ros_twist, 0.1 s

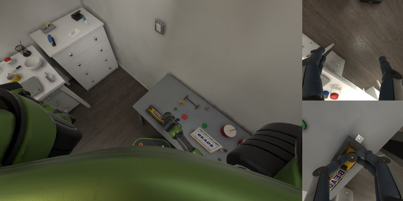R 313 -100 67, -2 -2 -100, -100 -3 2, 20, tips 0 -21 145, 12 17 146, -12 16 146. L 251 741 262, 0 0 -100, -100 0 0, 126, tips 0 75 145, 12 -74 147, -12 -74 147. Base. Camera 90 6 1029, 39 3 -92, 8 -100 0

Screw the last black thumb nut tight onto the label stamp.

right_twist: {linear: {x: 0.000, y: 0.000, z: 0.000}, angular: {x: 0.00, y: 0.00, z: 0.00}}
right_gripper: {position: 0.005}
right_thumb: {thumb_x: 0.000, thumb_y: 0.047, thumb_z: -0.014}
right_index: {index_x: 0.000, index_y: -0.039, index_z: -0.010}
right_middle: {middle_x: 0.000, middle_y: -0.046, middle_z: -0.015}
left_twist: {linear: {x: 0.000, y: 0.000, z: 0.000}, angular: {x: 0.00, y: 0.00, z: 0.00}}
left_gripper: {position: 0.126}
left_thumb: {thumb_x: 0.000, thumb_y: 0.000, thumb_z: 0.000}
left_index: {index_x: 0.000, index_y: 0.000, index_z: 0.000}
left_middle: {middle_x: 0.000, middle_y: 0.000, middle_z: 0.000}
cmd_vel: {linear: {x: 0.000, y: 0.000}, angular: {z: 0.00}}
